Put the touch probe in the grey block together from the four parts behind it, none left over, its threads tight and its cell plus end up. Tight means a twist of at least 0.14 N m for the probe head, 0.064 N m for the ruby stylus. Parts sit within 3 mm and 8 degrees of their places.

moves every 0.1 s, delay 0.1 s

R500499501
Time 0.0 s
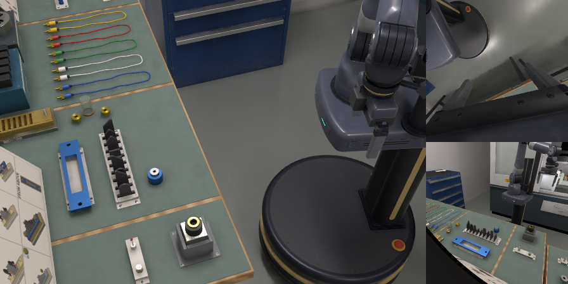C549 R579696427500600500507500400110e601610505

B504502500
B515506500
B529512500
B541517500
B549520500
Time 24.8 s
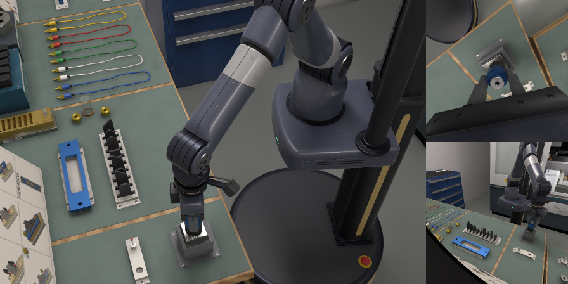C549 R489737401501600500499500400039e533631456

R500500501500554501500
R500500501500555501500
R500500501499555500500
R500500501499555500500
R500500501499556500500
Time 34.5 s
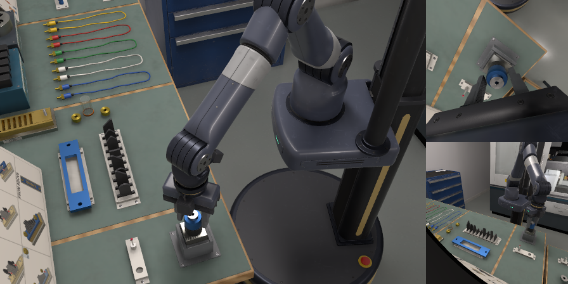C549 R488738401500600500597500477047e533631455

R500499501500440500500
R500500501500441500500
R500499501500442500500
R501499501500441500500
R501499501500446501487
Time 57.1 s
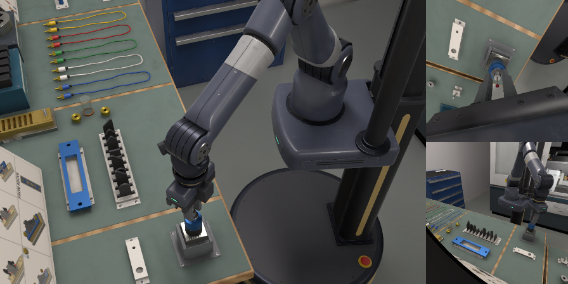C549 R489730401501600500544499590021e535629458

R500500501500488500500
hold
R500500501499504501500
R500500501499525501500
R500500501500548500500
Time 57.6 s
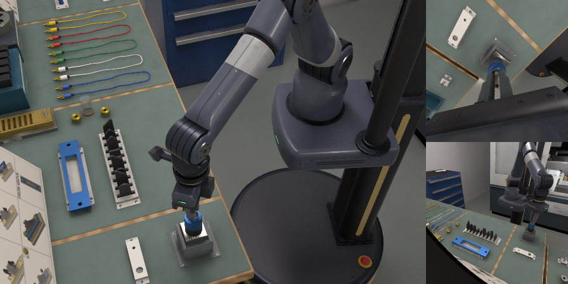C549 R489730401500600500532500595012e535628458

R500500501500557500500
R500500501500559500500
R500500501499559500500
R500500501499558500500
R500500501500558500500
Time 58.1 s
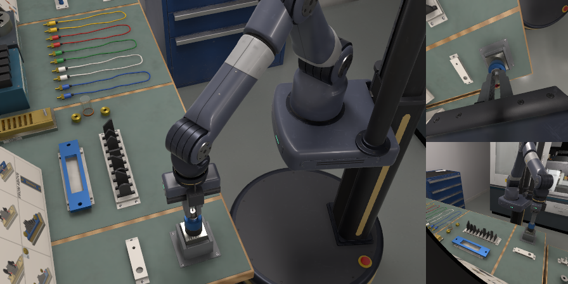C549 R489730401500600500600500505012e535628458

R500500501500559500500
R501500501499559500500
R501500501499560500500
R501500501500559500500
R501500501500559500500
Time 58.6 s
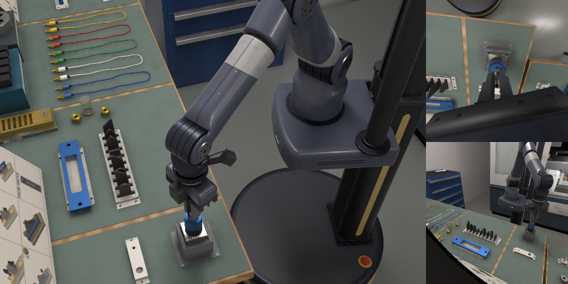C549 R488730401500600500557500418012e535628458

R501500501499558500500
R501500501499558500500
R501500500500560500500
R500500500500559500500
R501500501499559500500
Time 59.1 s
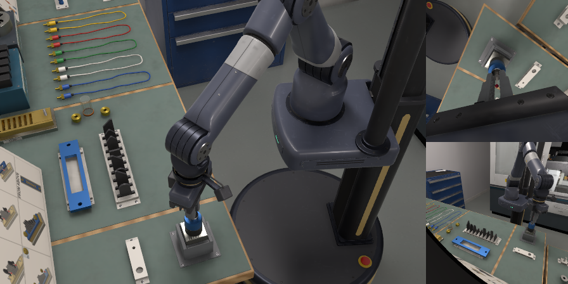C549 R488730401500600501442501419012e535629458

R500500501499559500500
R500500500499559500500
R501500500499558501500
R501500500499558501500
R500500500499555500500
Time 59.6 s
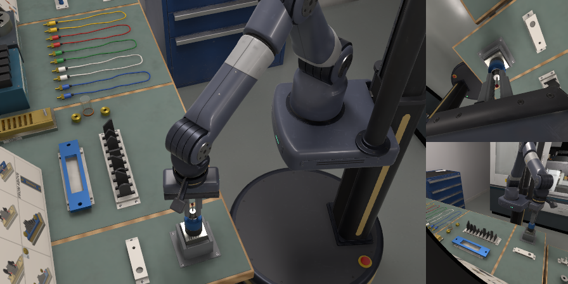C549 R489730401500600500400500505012e535628458

R500500501500535500500
hold
hold
hold
R500500500499500500510
R500500500499500500509
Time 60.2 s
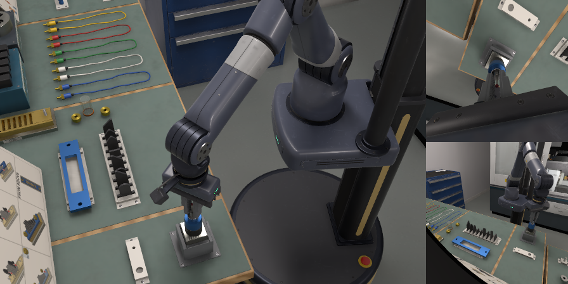C549 R489730401500600500411500546012e535629458

hold
hold
R501498502500486500500
R501499501500463500500
R500499501500447501500
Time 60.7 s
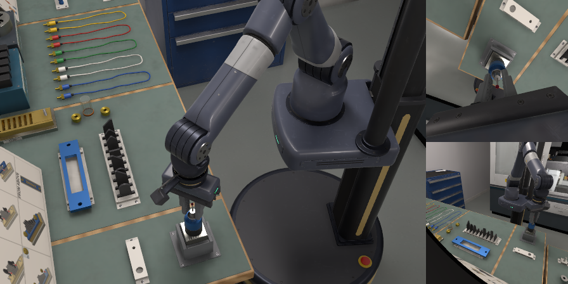C549 R489730401500600500405501531021e535628458

R500499501500441501500
R501499501501440500500
R501500501501441500500
R500500501500441500500
R500499501500441500500
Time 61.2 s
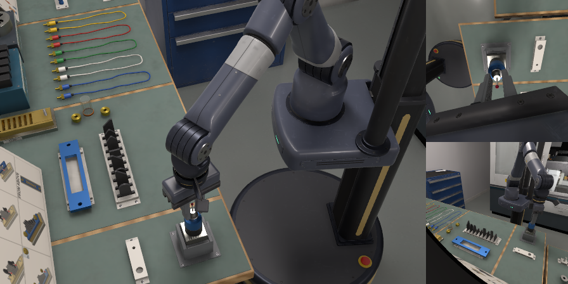C549 R489730401500600500422500437021e535629458

R501499501500441500500
R501499501500441500500
R500499501500441500500
R500499501501441500500
R501499501501442500500
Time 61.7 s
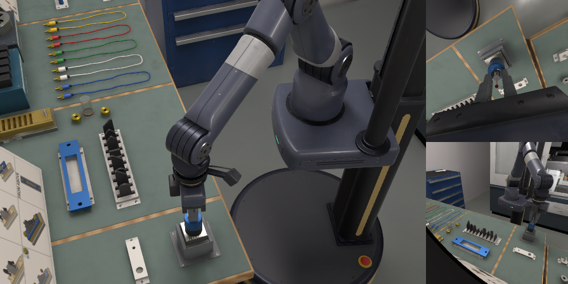C549 R488730401500600500523500403021e535628458

R501499501500441500500
R500499501500441500500
R500500501500441500500
R501500501500440500500
R501499501500440500500
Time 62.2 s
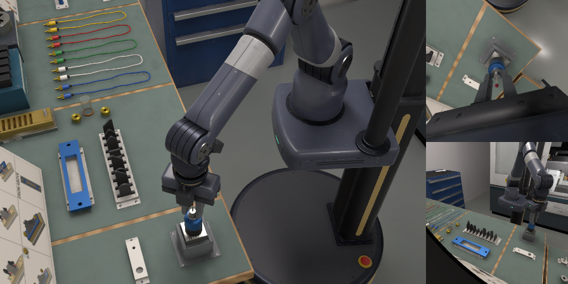C549 R489730401500600500599500488021e535628458

R500499501500441500500
R500499501500442500500
R500499501500441501500
R501499501500440501500
R501500501500455500479
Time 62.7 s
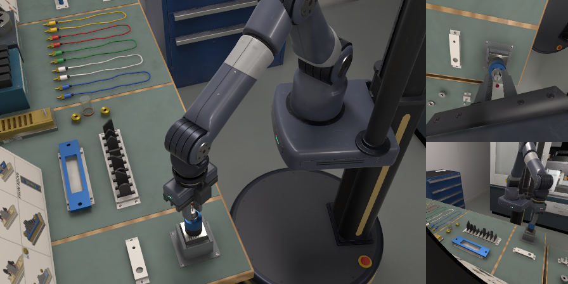C549 R488730401500600500562500579021e535628458

R501500501500479500500
R500499501500495500500
hold
hold
hold
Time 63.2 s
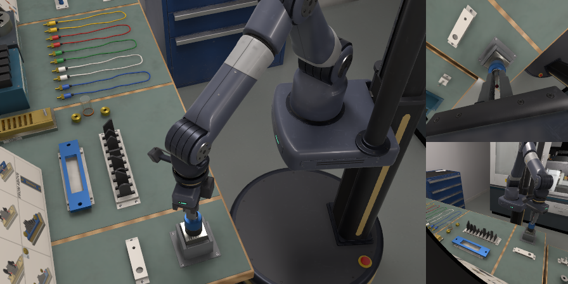C549 R489730401501600500525500597012e535629458

R500499501500514501500
R500499501500537500500
R500499501499554500500
R500499501500558500500
R500499500500559500500
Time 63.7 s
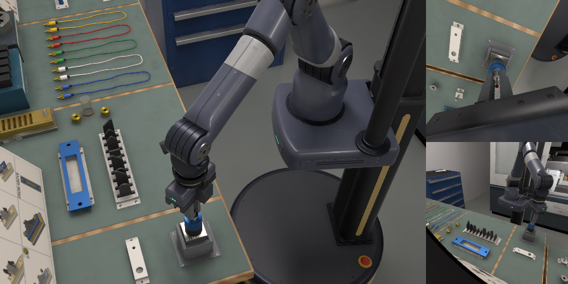C549 R489730401500600500567500574012e535629458

R501499501500558501500
R501499501499558501500
R500499501499559500500
R500499500499560500500
R500499501500559500500
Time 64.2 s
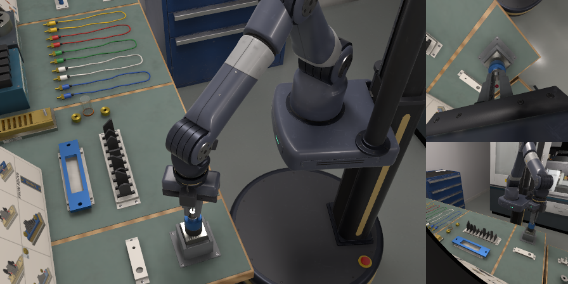C549 R488730401500600500592500462012e535629458

R500499501499559500500
R501499501499559500500
R501499500500560500500
R501499500500559500500
R500499501499559500500
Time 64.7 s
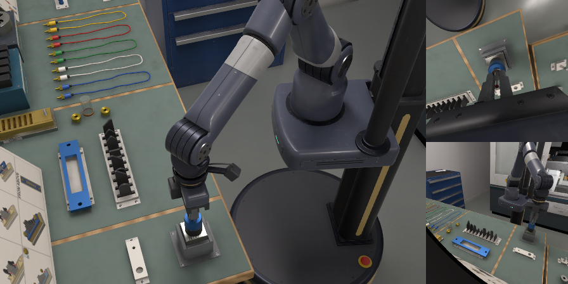C549 R489730401500600500517500401012e535629458

R500499501499559500500
R500499501499559500500
R500499501500560501500
R500499500500559501500
R500499500499559500500
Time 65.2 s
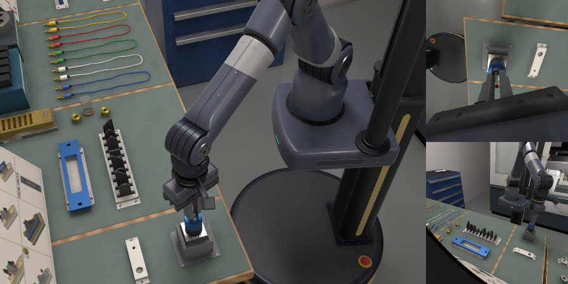C549 R489730401500600500418501442012e535629458

R500499501499559500500
R500499501499558501500
R500499501500545501500
R500499500500523500500
hold
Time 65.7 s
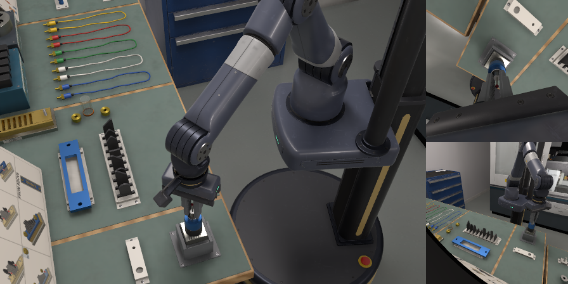C549 R489730401500600500409500541012e535629458

hold
R500499501500499501510
R500499501500499501509
R501499501
hold
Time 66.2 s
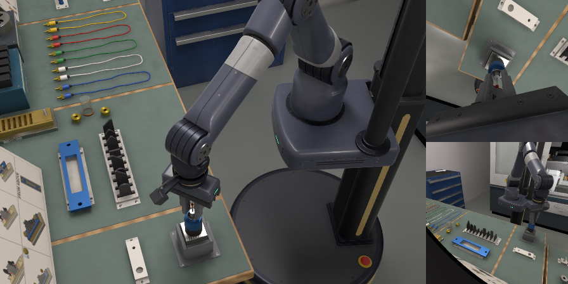C549 R488730401500600500411500546022e535629458

R501499501499496500500
R500499501500475500500
R500499501500453500500
R501500501500444500500
R501500501500441500500
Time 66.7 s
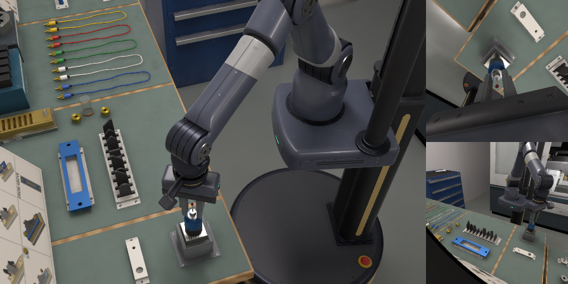C549 R488730400500600500401500511021e535629458

R501499501500440500500
R500499501500441500500
R500499501501442500500
R501500501501441500500
R501500501500440500500
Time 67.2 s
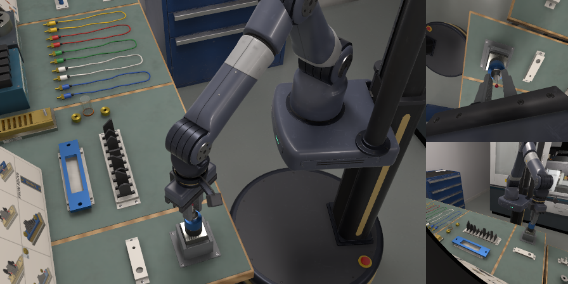C549 R488730401500600500446500416021e535629458

R500499501500440500500
R500499501500441500500
R501499501500441500500
R501499501500441500500
R500499501500441500500
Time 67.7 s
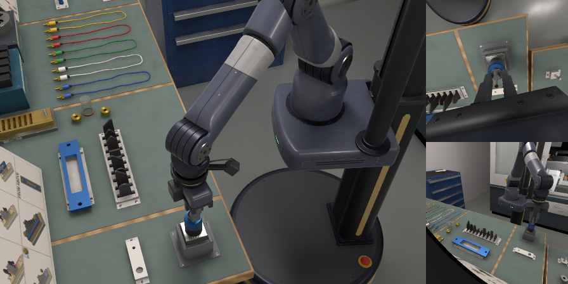C549 R489730401500600500553500415021e535628458

R500499501501441500500
R501499501501441500500
R501500501500441500500
R500500501500446500479
R500499501500466500500
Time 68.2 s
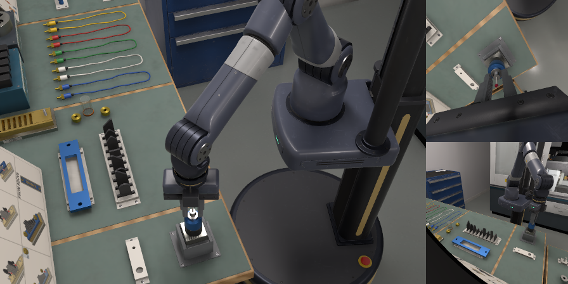C549 R489730401500600500599500511021e535629458

hold
hold
R500499501500504500500
R500499501499523500500
R500499501499545500500
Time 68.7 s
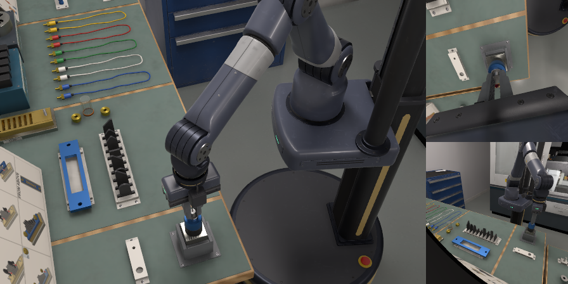C549 R489730401500600500592499538012e535629458

R501499501500554500500
R501499501500556500500
R501499501500556500500
R501499501499557500500
R501499501499557500500
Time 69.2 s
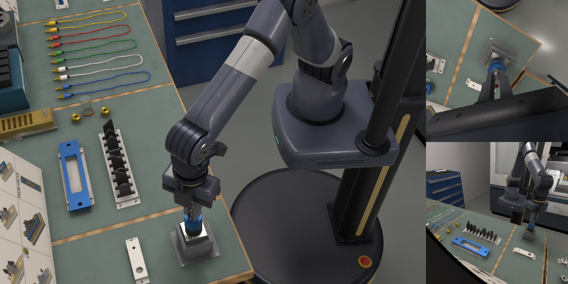C549 R488730401500600500585500447012e535629458

R501499501500556500500
R500499501500556500500
R501499501499556500500
R501499501499555500500
R501499500500557500500
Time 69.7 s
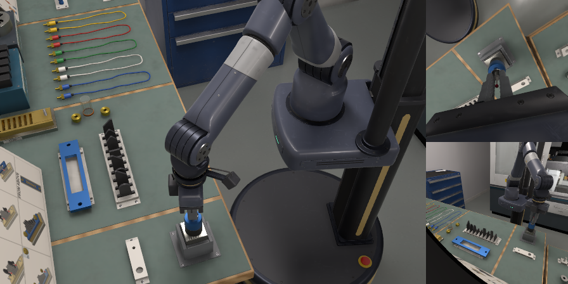C549 R488730401500600500494500400012e535629458

R501499500500556500500
R501499501499555501500
R500499501499550501500
R500499500499543500500
R500499500499537500500
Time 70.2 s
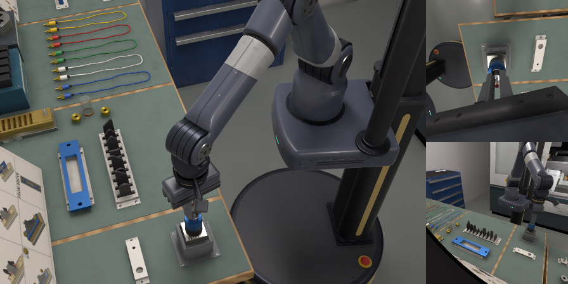C549 R489730401500600500408500461012e535629458

R500499501500531500500
R500499501500523501500
R500499501500517501500
R500499501500509500500
hold
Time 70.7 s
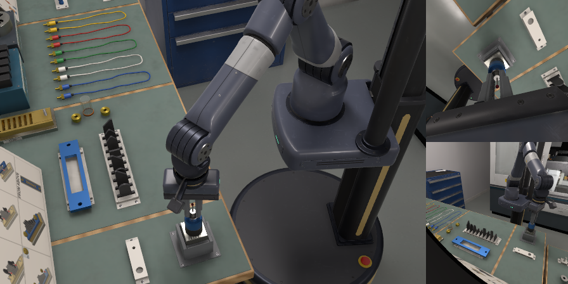C549 R489730401500600500400500506012e535629458

hold
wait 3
R499499502
hold
hold
R500499501500507501500
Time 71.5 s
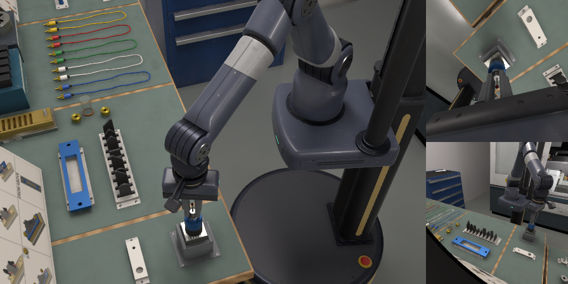C549 R489730401501600500400501507012e535629458

R500499501500513501500
R499499501500510501500
hold
hold
R500499501499500500510
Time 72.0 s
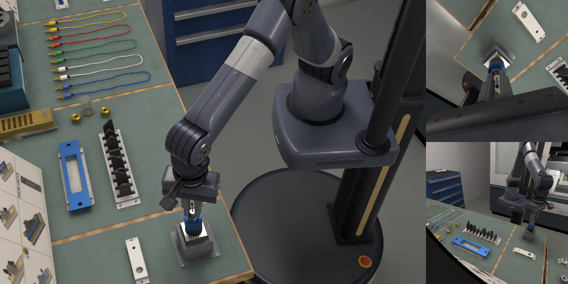C549 R489730401500600500402500519012e535629458

R500499501499500500509
hold
hold
R500499501500500500527
R500492501
R501484501
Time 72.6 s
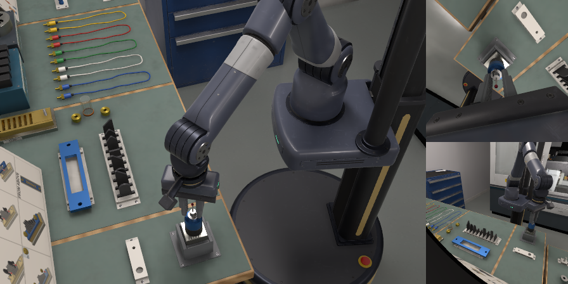C549 R488730401500600500402501519024e535629458

R501473502
R498465505
R487468520
R475476535
R468486546
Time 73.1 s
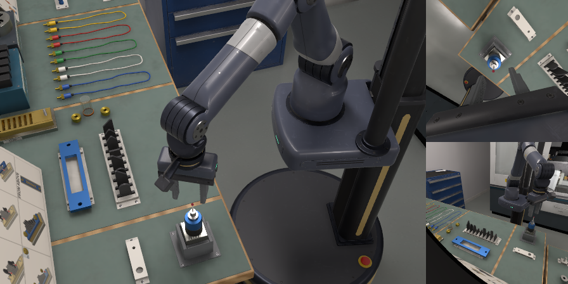C549 R486716404500600499402500519048e537624464

R465495551
R463501553501500501500
R463504552
R464506552
R463507553
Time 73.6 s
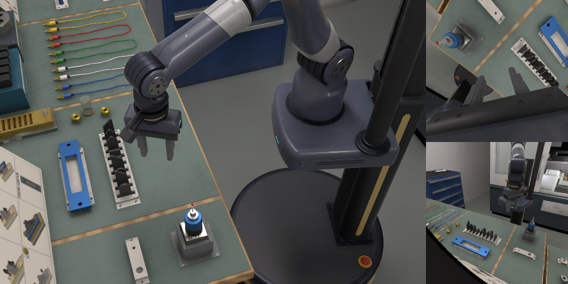C549 R464714433500600500402500519048e530623477

R464508551
R464510551
R464512551
R465513551500499500500
R464513551
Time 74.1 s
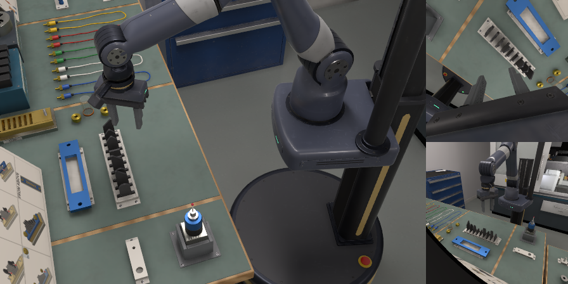C549 R446719459500600500402500519048e520627484

R464514551
R465516550
R465518551
R465519550
R466520548
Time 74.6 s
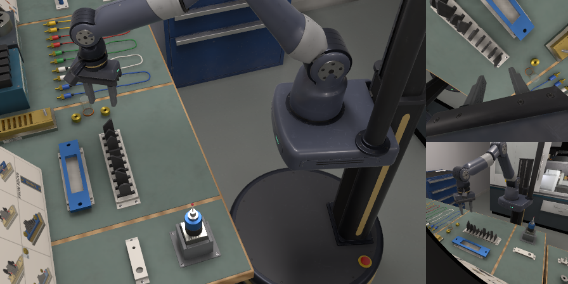C549 R424729489501600499402501518048e501642497

R470520542
R474521537501500501500
R480520529
R486518521
R492514513
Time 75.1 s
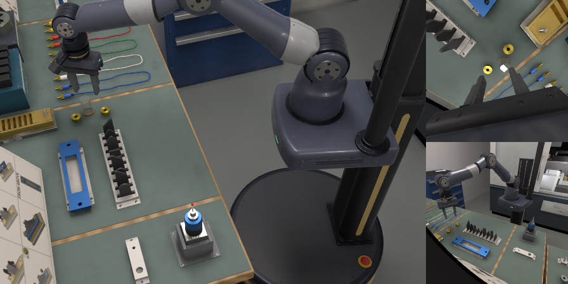C549 R410740508500600500402500518048e491656505

R496511506
R499506502
R500502501
hold
hold
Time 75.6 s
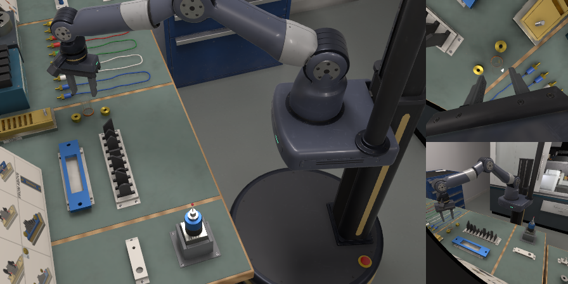C549 R407745512500600500402500518048e489661507

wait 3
R502499499
hold
R501499499
hold
hold
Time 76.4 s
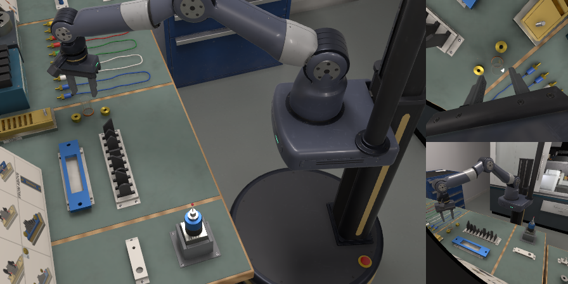C549 R407745512500600500402500518048e489661507

R499504498
R498508497
R499512497
R500513499
R501512500
R501509500
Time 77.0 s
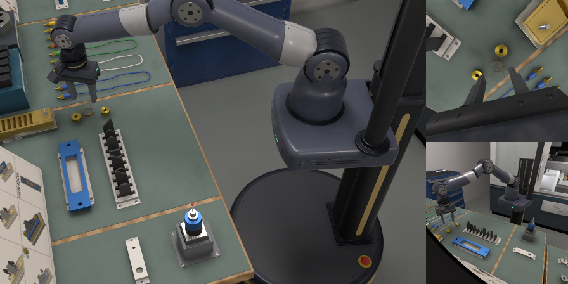C549 R407750510500600500402500518048e487664506

R501504500
R501502500
hold
hold
R501499501500500500473
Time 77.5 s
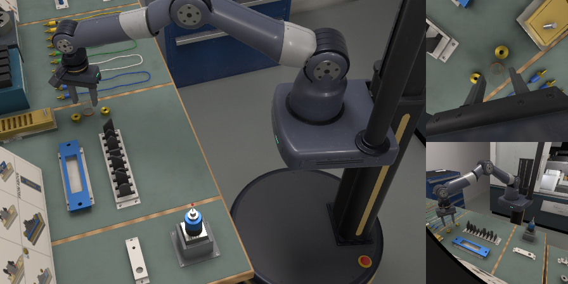C549 R407753510500600500402500518048e487665506

hold
hold
hold
hold
hold
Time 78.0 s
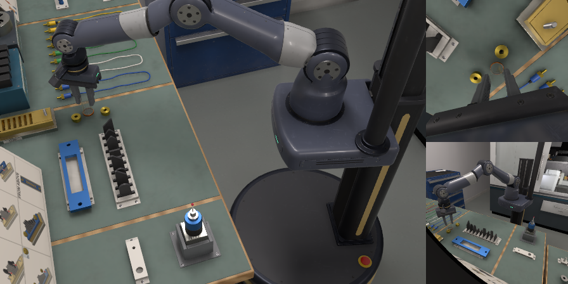C549 R407753511500600500402500518029e487665506

hold
R500499500500500500490
hold
hold
R501499500
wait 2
R501492500
R502483499
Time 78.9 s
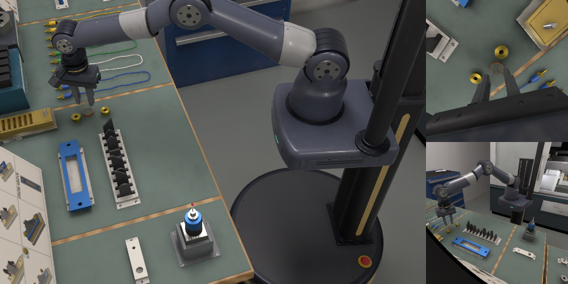C549 R407752510500600500402500518029e487665506

R504472496
R508465492
R514458483
R521456475
R526458467
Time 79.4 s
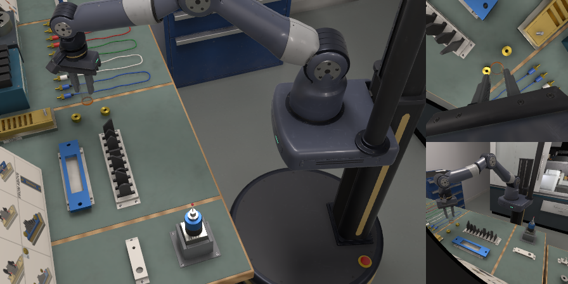C549 R412733503500600500402500518029e494651502

R530461461
R533466457
R536470454
R537475453
R537477452
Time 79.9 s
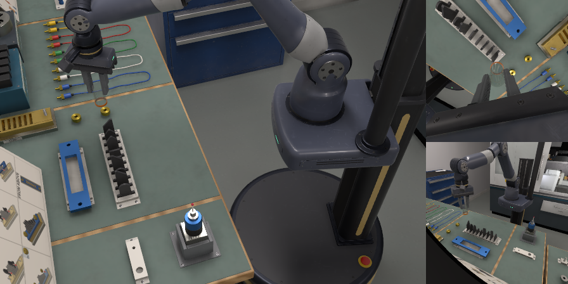C549 R428716482500600500402499518029e508635494

R537480452
R538482450
R539484450
R539486450
R539489450
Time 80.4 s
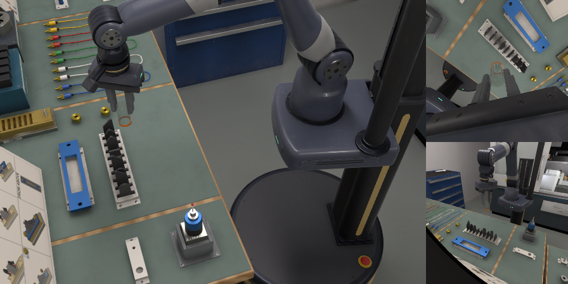C549 R449706454500600501402500518029e524624484

R538491450
R538492450
R538494450
R539496449
R539499450
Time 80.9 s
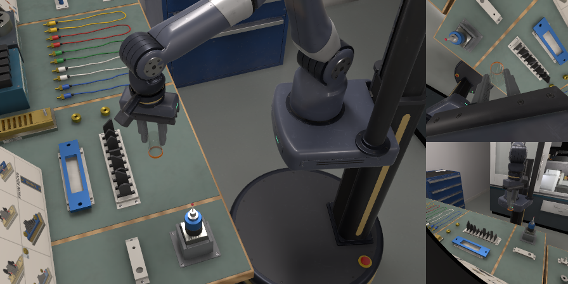C549 R470702426500600501402500518029e535621476

R535503455
R531506460
R524508468
R518510477
R511511486499500500500
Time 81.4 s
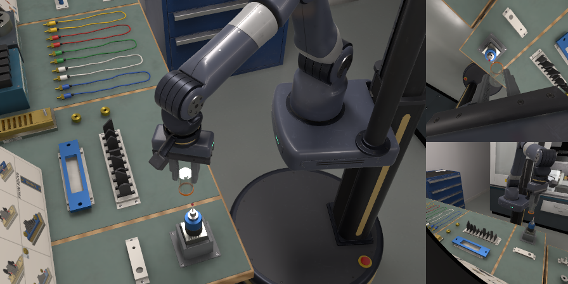C549 R486705404500600501402500518029e539622466

R506509493
R503506498
hold
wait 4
R500500502
hold
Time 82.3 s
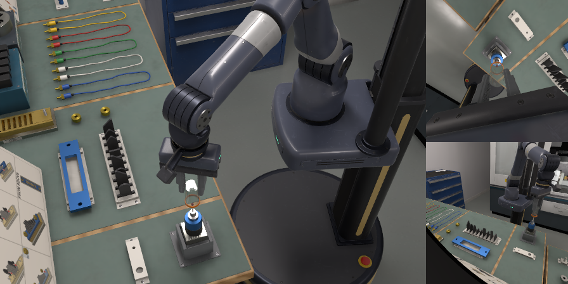C549 R489709401500600500402500518029e540623463

R500499502
hold
hold
R501503501
R501506500
R501510500
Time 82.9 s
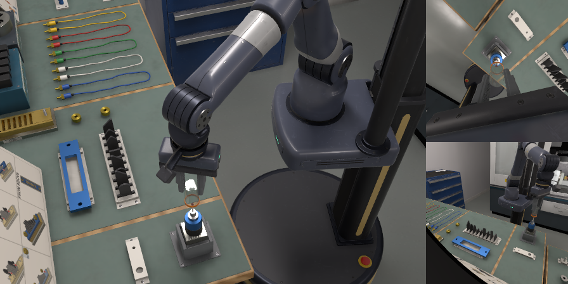C549 R489710401500600500402500518029e539624463

R501514500
R501517501
R500517501
R500513501
R500510501
